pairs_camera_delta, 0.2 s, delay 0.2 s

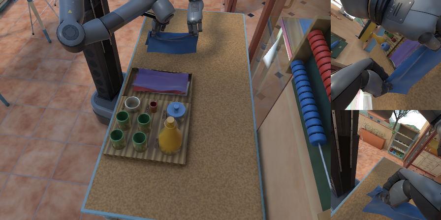R -50 -365 1109, -22 54 81, 14 -80 58, 0, tips 23 39 123, 24 55 124, 6 50 120, -13 40 67. L 134 -358 1082, 21 59 78, 13 -81 57, 0, tips 22 -39 123, 24 -54 123, 6 -49 120, -13 -40 67. Base. Camera 836, 0 -59 -81

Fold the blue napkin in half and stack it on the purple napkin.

R: position x=-17 y=+53 z=-36 rotation rx=+0.0 ry=-0.1 rz=+0.7 thumb thumb_x=+1 thumb_y=+4 thumb_z=-1 index index_x=-1 index_y=-5 index_z=-2 middle middle_x=+0 middle_y=-1 middle_z=+0 ring ring_x=+0 ring_y=+0 ring_z=+0 | L: position x=-17 y=+51 z=-39 rotation rx=-0.2 ry=+0.2 rz=-0.1 thumb thumb_x=+1 thumb_y=-5 thumb_z=-1 index index_x=+0 index_y=+5 index_z=-2 middle middle_x=+0 middle_y=+0 middle_z=+0 ring ring_x=+0 ring_y=+0 ring_z=+1 | base forward=+0 left=+0 turn_left=+0.0
